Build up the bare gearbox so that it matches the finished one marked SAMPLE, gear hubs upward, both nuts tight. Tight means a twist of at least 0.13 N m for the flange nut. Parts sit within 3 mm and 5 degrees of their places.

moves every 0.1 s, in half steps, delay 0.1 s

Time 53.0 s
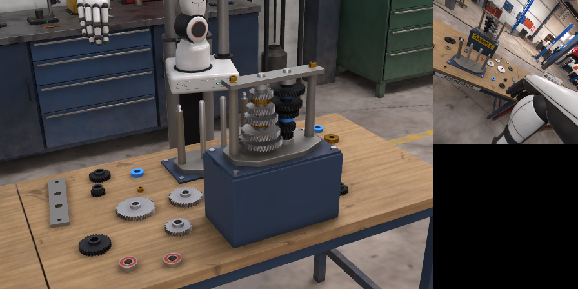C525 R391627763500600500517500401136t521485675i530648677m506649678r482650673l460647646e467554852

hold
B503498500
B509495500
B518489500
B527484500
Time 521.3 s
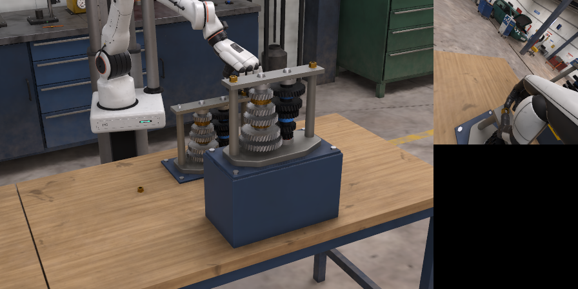C525 R516663689501600500588499453003t524549654i526584657m509563608r486558596l470556586e414583775

Rt500494500i500505500
Rt496496500i504503500
Rt490501500i510499500
Rt486505500i513495500
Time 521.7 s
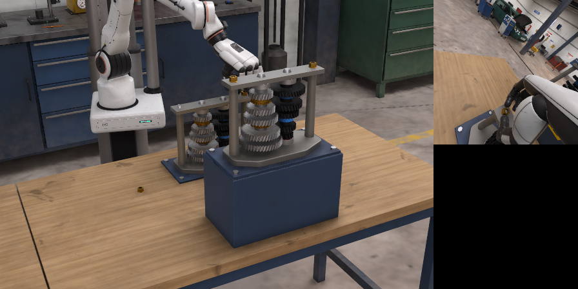C525 R516663689501600500588499453011t522543654i528589656m509563608r486558596l470556586e414583775

Rt488507500i510494500
Rt495506500i504494500
Rt502507499i499494499
Rt505507499i496493498
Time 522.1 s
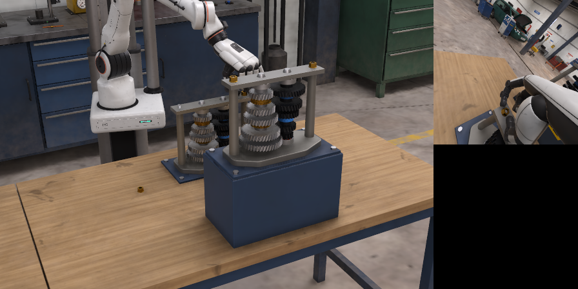C525 R516663689501600500588499453000t509551654i540581656m509563608r486558596l470556586e414583775

Rt505505499i496495498
hold
Rt505502499i496498499
Rt506501499i495499499
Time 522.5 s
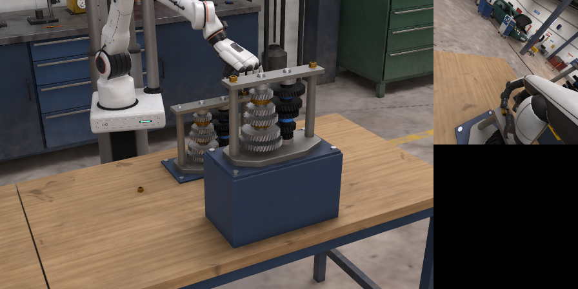C525 R516662689501600500588499453000t511553654i537579656m509563608r486558596l470556586e414583775

Rt508501498i495499498
Rt508501498i495498498
Rt508502498i495498498
Rt507502498i495497498
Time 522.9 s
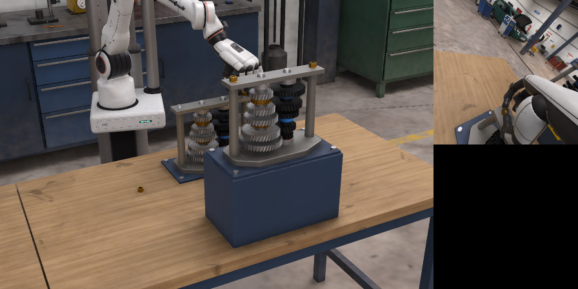C525 R516663689501600500588499453002t518550654i531582657m509563608r486558596l470556586e414583775

Rt506503498i496497498
Rt503498500i497501500
Rt502496500i499504500
Rt501494500i500506500
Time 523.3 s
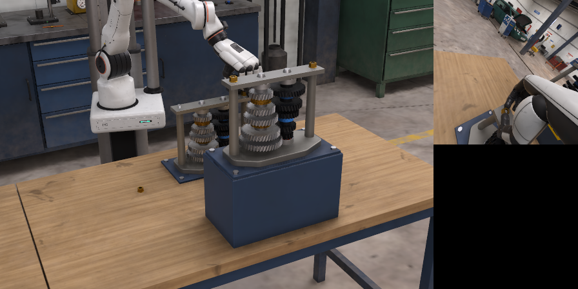C525 R516663689501600500588499453004t524548654i525584657m509563608r486558596l470556586e414583775

Rt497496500i502504500
Rt492499500i507501500
Rt487504500i512496500
Rt487507500i512494499
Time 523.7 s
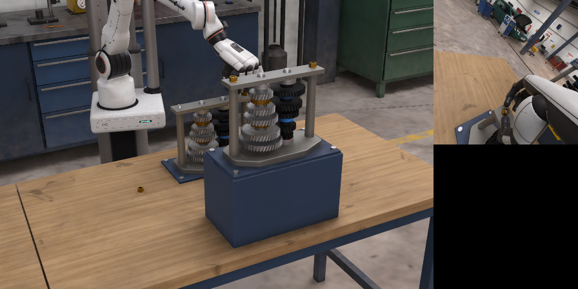C525 R516663689501600500588499453011t518544654i531588657m509563608r486558596l470556586e414583775

Rt492507500i507494499
Rt499506500i501494499
Rt504506499i496494499
Rt505506499i495494499
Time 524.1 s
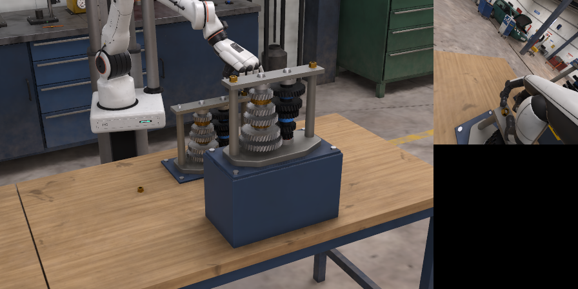C525 R516663689501600500588499453000t509552654i540580655m509563608r486558596l470556586e414583775

Rt505503499
Ri498498499
Rt506501499i497498498
Rt507501499i495499498
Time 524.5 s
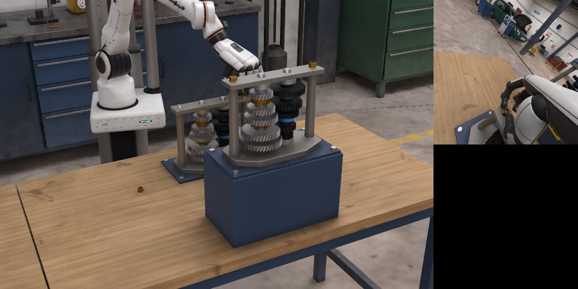C525 R516662689501600500588499453000t512553654i537579656m509563608r486558596l470556586e414583775

Rt508501498i494499498
Rt508501498i494498498
Rt508502498i495498498
Rt507503498i496497498
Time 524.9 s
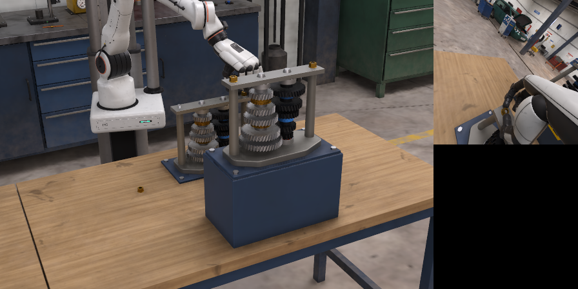C525 R516663689501600500588499453002t519549654i530583656m509563608r486558596l470556586e414583775

hold
Rt502497500i498502500
Rt501494501i499505500
Rt500494501i501505500
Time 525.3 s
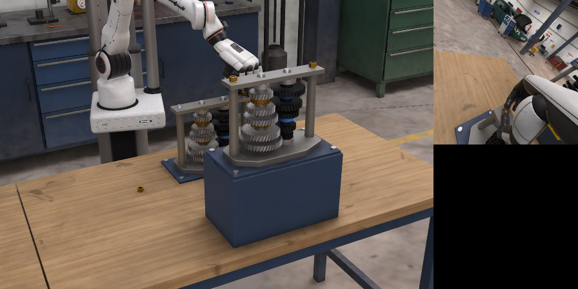C525 R516663689501600500588499453005t524547654i526584656m509563608r486558596l470556586e414583775

Rt494497500i505503500
Rt489502500i510498500
Rt486506500i512495500
Rt490507500i509494500
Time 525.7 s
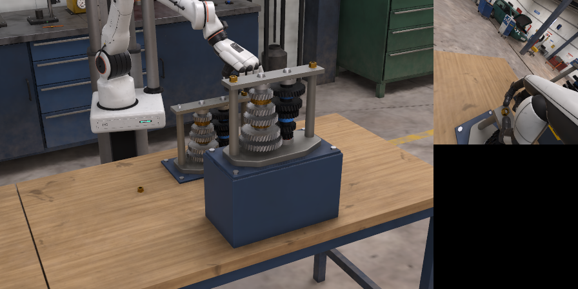C525 R516663689501600500588499453009t515545654i534587656m509563608r486558596l470556586e414583775

Rt496507499i503494499
Rt502507499i498494499
Rt505507499i496493499
Rt506504500
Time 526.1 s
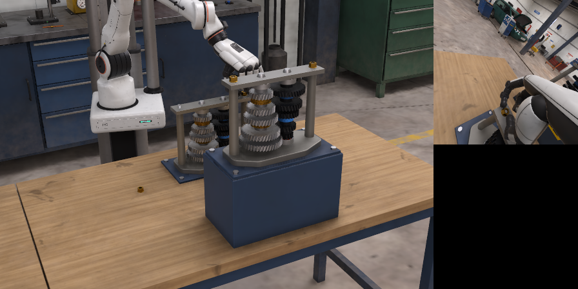C525 R516663689501600500588499453000t510554654i538579656m509563608r486558596l470556586e414583775

Ri497497499
Rt505502499i496498498
Rt506501498i495499497
Rt508501498i495499497
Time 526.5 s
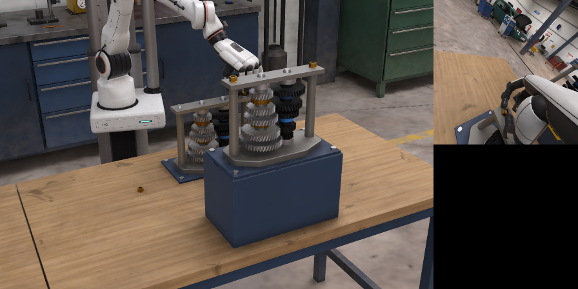C525 R516662689501600500588499453000t512552655i536580657m509563608r486558596l470556586e414583775

Rt509501498i495498498
Rt509502498i495497498
R497498503t508503498i495497498
Ri496496498
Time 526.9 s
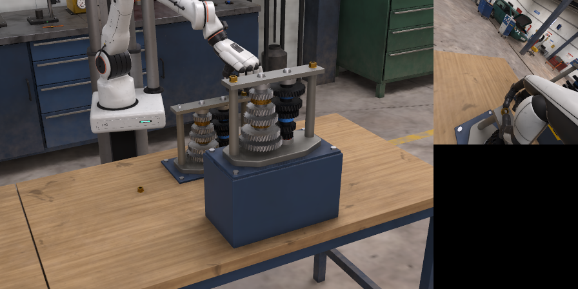C525 R516663689501600500588499453003t521549654i529583657m509563608r486558596l470556586e414583775

Rt503498500i498501500
Rt501495500i499504500
Rt500494500i500505500
Rt497496500i503504500
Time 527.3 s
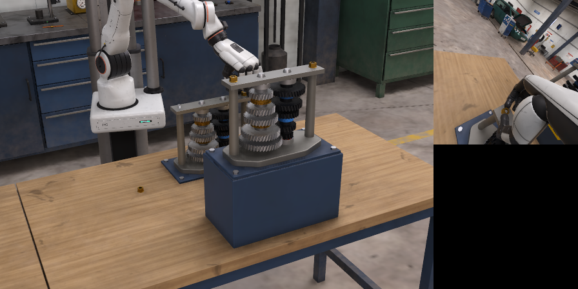C525 R516663689501600500588499453008t524546654i526586656m509563608r486558596l470556586e414583775

Rt491500500i508500500
Rt487504500i512496500
Rt487507500i511494500
Rt493507500i506494499
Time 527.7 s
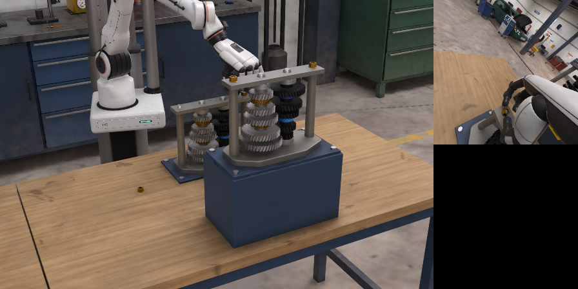C525 R516663689501600500588499453007t513546654i537586657m509563608r486558596l470556586e414583775

Rt500507500i500494499
Rt505507499i496493498
Rt506506499i496494499
Rt505503499i497497499
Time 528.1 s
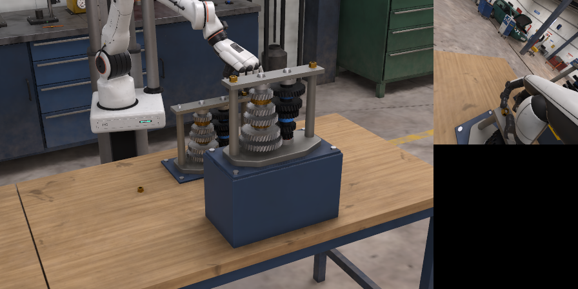C525 R516663689501600500588499453000t511554654i538578656m509563608r486558596l470556586e414583775

Rt505502499i497498499
Rt506501498i496498498
Rt507501498i495499498
Rt508501498i494499498
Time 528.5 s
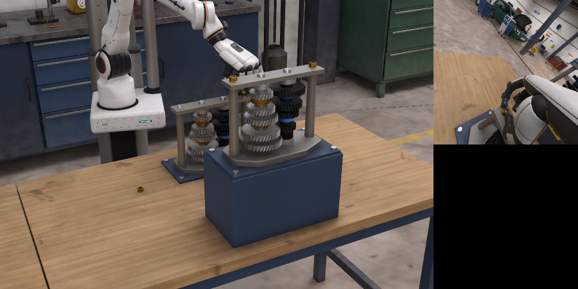C525 R516663689501600500588499453000t514552655i535580657m509563608r486558596l470556586e414583775

Rt508502498i494498498
Rt508502498i495497498
Rt507503498i496497498
hold
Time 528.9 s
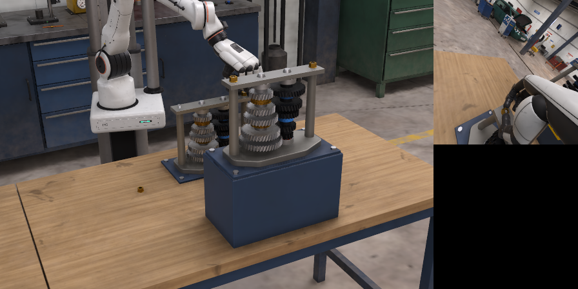C525 R516663689501600500588499453003t522549654i527583656m509563608r486558596l470556586e414583775

Rt501497500i498503500
Rt500494501i500506500
Rt498494500i501505500
Rt493497500i506502500
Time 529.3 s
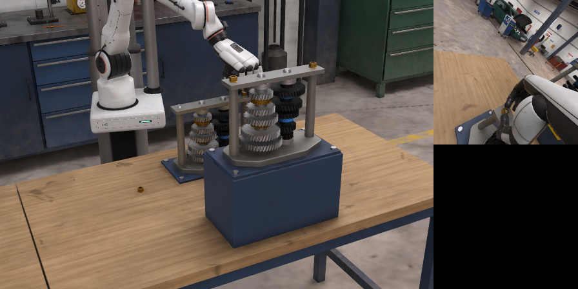C525 R516663689501600500588499453009t524545654i526587656m509563608r486558596l470556586e414583775

Rt488502500i511497500
Rt487506500i513494500
Rt491507500i508494500
Rt498507499i502494499
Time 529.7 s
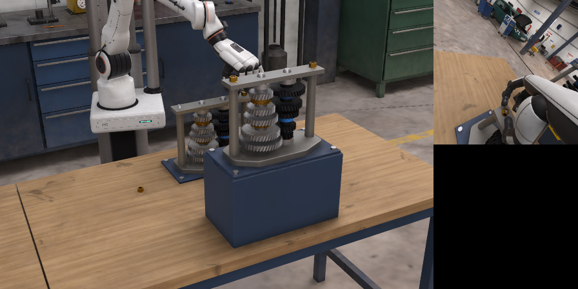C525 R516663689501600500588499453005t510547654i539584656m509563608r486558596l470556586e414583775

Rt503507499i497494498
Rt505507499i495493498
Rt505504500i497496499
Rt504502500i497498500
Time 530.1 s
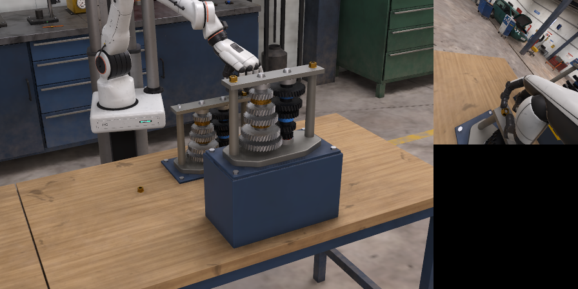C525 R516663689501600500588499453000t511554654i537578656m509563608r486558596l470556586e414583775

Rt506501499i497499499
Rt507501499i496499499
Rt508501498i495499498
Rt508501498i494499498
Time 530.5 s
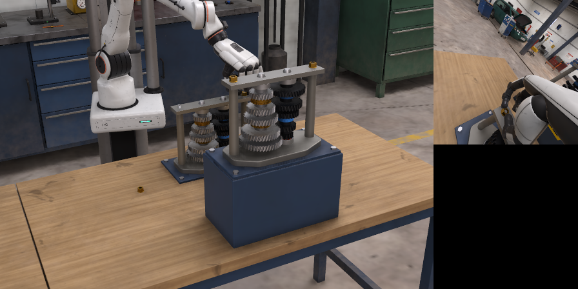C525 R516662689501600500588499453000t515551655i534580657m509563608r486558596l470556586e414583775

Rt508502498i494498498
R497500500t508502498
Rt507503499i497497498
Rt504498501i498502500
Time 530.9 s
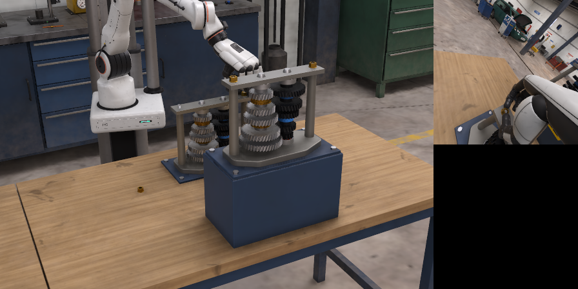C525 R516663689501600500588499453003t522549654i527583656m509563608r486558596l470556586e414583775

Rt502495500i499505500
Rt500495500i500505500
R497496503t496497500i504503500
Rt490501500i509499500
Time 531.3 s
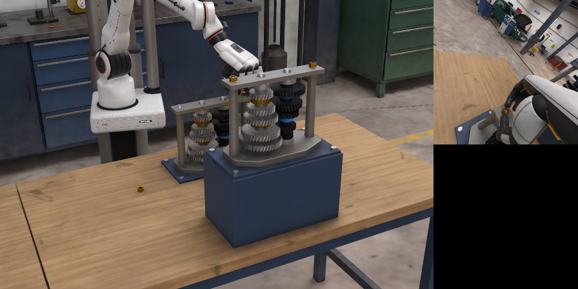C525 R516663689501600500588499453010t524544654i526588656m509563608r486558596l470556586e414583775

Rt487505500i513495500
Rt488507500i510494500
Rt495506500i505494500
Rt501506499i499494499
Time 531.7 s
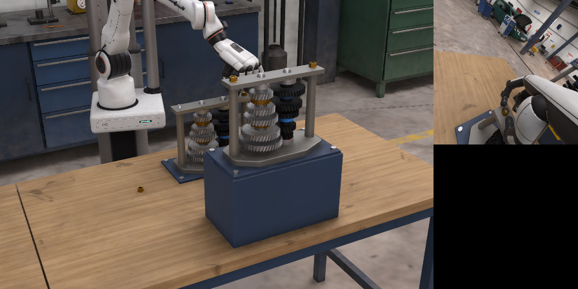C525 R516663689501600500588499453003t509549654i540583656m509563608r486558596l470556586e414583775

Rt505507499i496493498
Rt505505499i495495498
Rt504503500
Rt505502499i497498499
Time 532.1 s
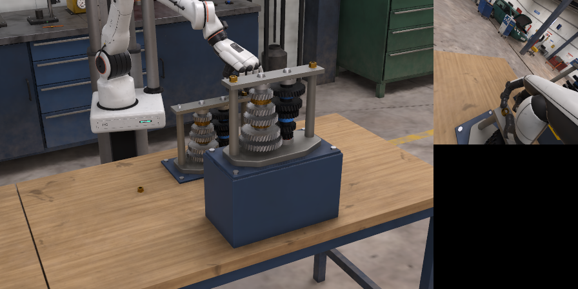C525 R516663689501600500588499453000t511554654i537579656m509563608r486558596l470556586e414583775

Rt507501499i496498499
Rt508501498i495499498
Rt509501498i494499497
Rt508502498i494498497
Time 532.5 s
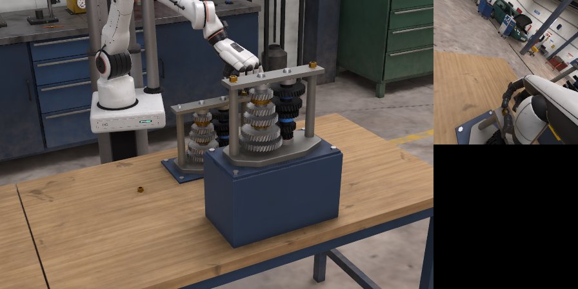C525 R516663690501600500588499453000t516551654i533582657m509563608r486558596l470556586e414583775

Rt508502499i495497498
Rt507502499i496497499
Rt504498500i497501500
Rt502496500i498503500
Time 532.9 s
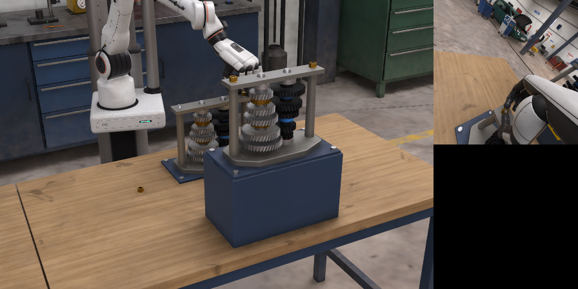C525 R516662689501600500588499453003t523549654i526584656m509563608r486558596l470556586e414583775

Rt501494500i500505500
Rt498496500i503504500
Rt492499500i507501500
Rt487504500i512496500
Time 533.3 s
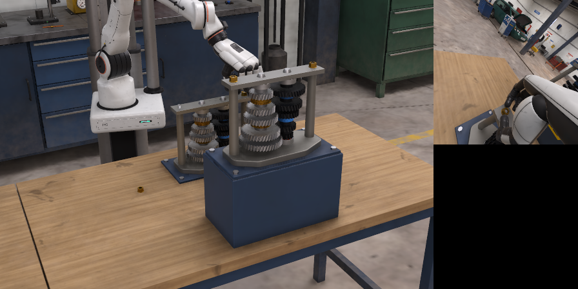C525 R516663689501600500588499453011t523543654i527589657m509563608r486558596l470556586e414583775

Rt487507500i512494500
Rt492507500i507494499
Rt499506500i501494499
Rt504506499i496493498
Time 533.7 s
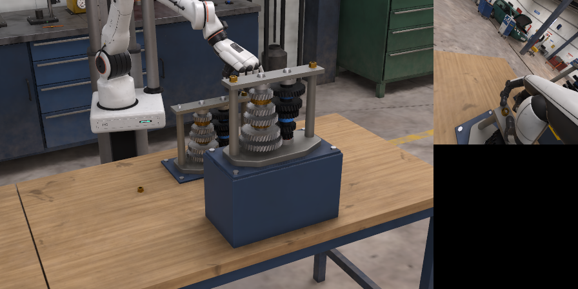C525 R516663689501600500588499453001t508550654i541582656m509563608r486558596l470556586e414583775

Rt505506499i495494499
Rt505503499
Ri497498499
Rt506501499i497498498
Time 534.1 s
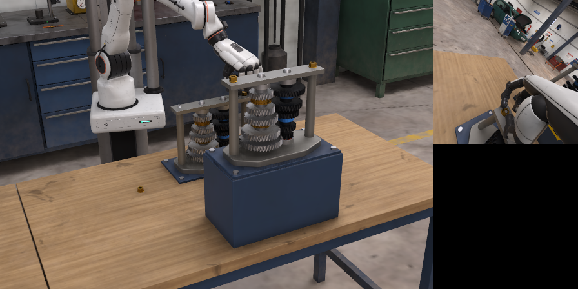C525 R516662689501600500588499453000t511553654i537579657m509563608r486558596l470556586e414583775

R497500500t507501499i495499498
Rt507501499i494499498
Rt508501499i494498498
Rt508502498i495497497
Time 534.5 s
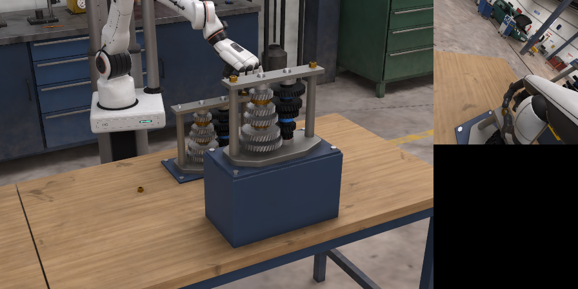C525 R516662689501600499588499453001t517551654i531583657m509563608r486558596l470556586e414583775

Rt507502499i496497498
Rt506503498
Rt503497500i498502500
Rt502494500i499505500
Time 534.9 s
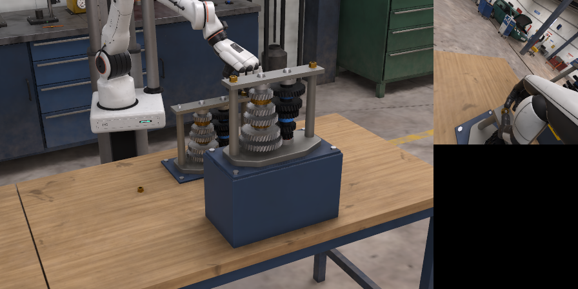C525 R516663689501600500588499453003t523549654i526584656m509563608r486558596l470556586e414583775

Rt500495500i500505500
Rt495497500i505502500
Rt489502500i510498500
Rt486505500i513495500
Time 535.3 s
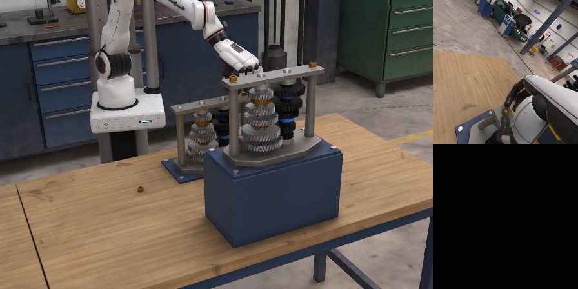C525 R516663689501600500588499453011t520543654i529588657m509563608r486558596l470556586e414583775

Rt490507500i510494500
Rt497506500i504494499
Rt503507500i498494499
Rt505507499i495493498
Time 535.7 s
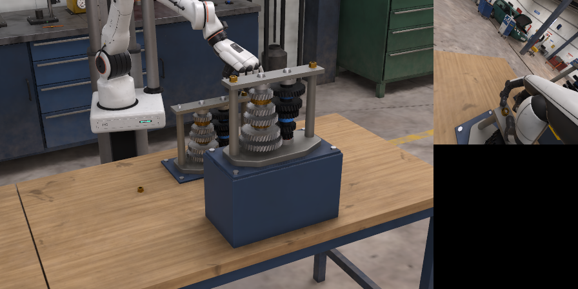C525 R516663689501600500588499453000t509551654i540581656m509563608r486558596l470556586e414583775

Rt505504499
Ri497497499
Rt505502499i496498499
Rt506501499i495499498
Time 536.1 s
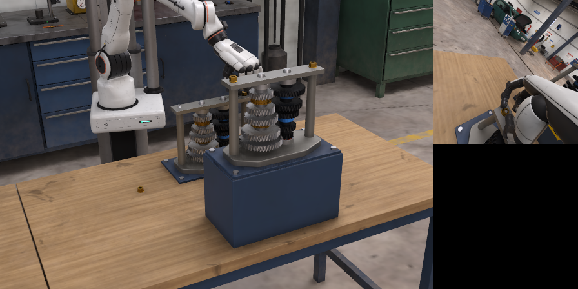C525 R516663689501600500588499453000t512553654i537579656m509563608r486558596l470556586e414583775

Rt508501499i495499498
Rt509501498i494498497
Rt508502498i494497498
Rt507502498i495497498
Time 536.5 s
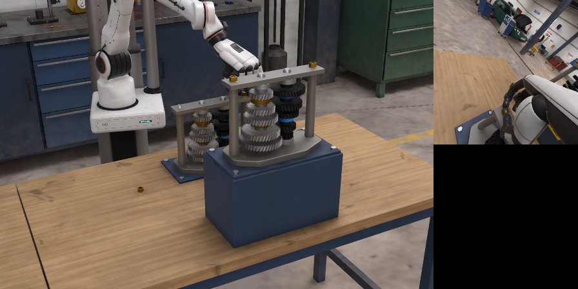C525 R516663689501600500588499453002t518550654i530583657m509563608r486558596l470556586e414583775

Rt507503498
Rt504498500i498501500
Rt502495500i499504500
Rt501495500i500505499
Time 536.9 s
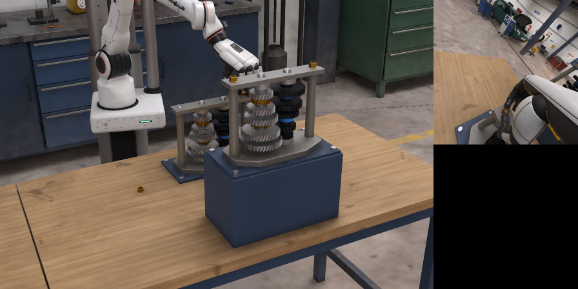C525 R516663689501600500588499453005t524547654i526585657m509563608r486558596l470556586e414583775

Rt497496500i503503499
Rt491500500i508500500
Rt486504500i512496500
Rt487507500i511494500
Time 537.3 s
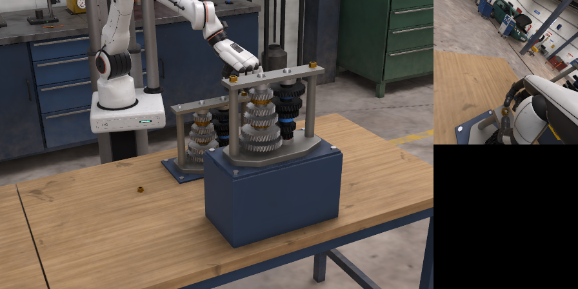C525 R516663689501600500588499453010t518544654i532588656m509563608r486558596l470556586e414583775

Rt494507500i506494500
Rt501507500i500494500
Rt505507499i496493499
Rt505506499i496494498
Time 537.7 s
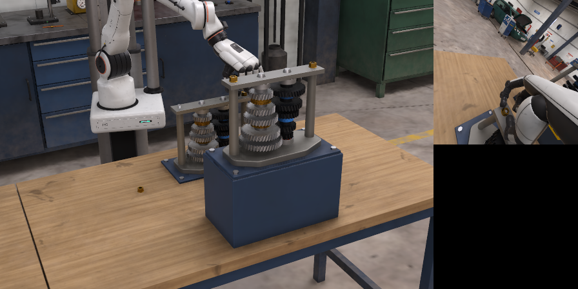C525 R516663689501600500588499453000t510553654i539580656m509563608r486558596l470556586e414583775

Rt504503499i497497498
Rt505502499i497498498
Rt506501499i496498498
Rt507501499i495499498
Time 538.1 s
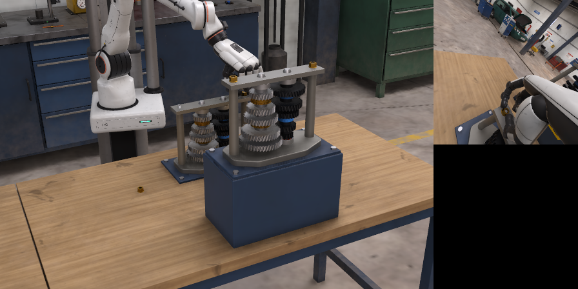C525 R516663689501600500588499453000t512553654i537580656m509563608r486558596l470556586e414583775

Rt508501498i494498498
Rt509502498i494498498
Rt508502498i494497498
Rt507503498
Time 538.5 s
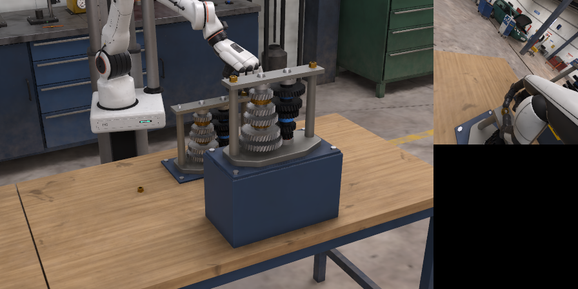C525 R516663689501600500588499453002t520550654i530583657m509563608r486558596l470556586e414583775

hold
Rt503501499i499498498
Rt502497500i499503499
Rt501494500i499505500
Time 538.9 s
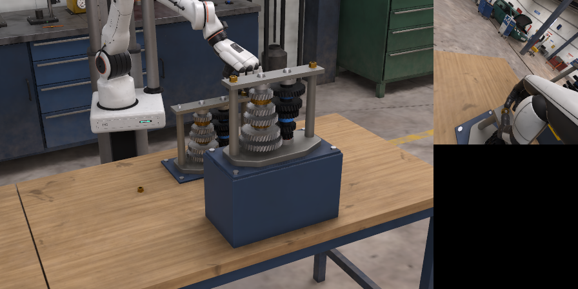C525 R516663689501600500588499453004t523548654i526584656m509563608r486558596l470556586e414583775

hold
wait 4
Ri500501500m500499499r500500499
Rt501501501m499499498r500499498l500500499
hold
